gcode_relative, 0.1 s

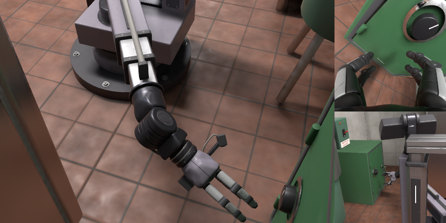R 615 542 234, 21 86 -47, 56 28 78, 72, tips 18 -44 147, 18 44 147, -18 44 147, -18 -44 147. Camera 1001 516 950, -62 -22 -75, -34 94 0

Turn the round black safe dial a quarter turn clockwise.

G91 G1 X0.1 Y5.4 Z11.0 A3.1 B1.8 C-0.4 S72.6
